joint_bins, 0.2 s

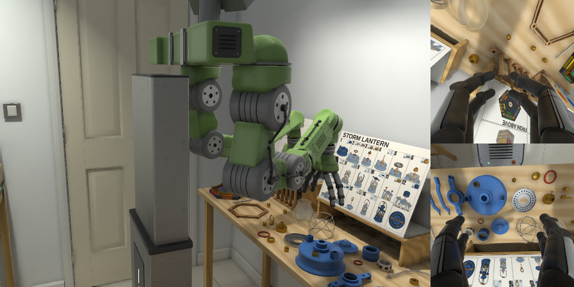R joints -28 -11 83 45 67 -156 5, 460 5 1015, 0 0 -100, 0 100 0, 126, tips 18 -74 147, 18 74 147, -18 74 147, -18 -74 147. L joints 15 9 56 48 36 -122 -28, 606 365 985, 21 16 -97, -60 80 0, 24, tips 18 20 147, 18 -20 146, -18 -20 147, -18 20 146. Torso joints 765. Base. Camera -345 -928 1431, 39 90 -20, 92 -39 2

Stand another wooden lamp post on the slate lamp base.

128 128 128 128 128 128 128 255 128 128 128 128 128 128 128 128 128 128 128 128 127 128 125 128 125 132 127 49 128 128 128 128 128 128 128 128 128 128 128 128 128 128 128 128
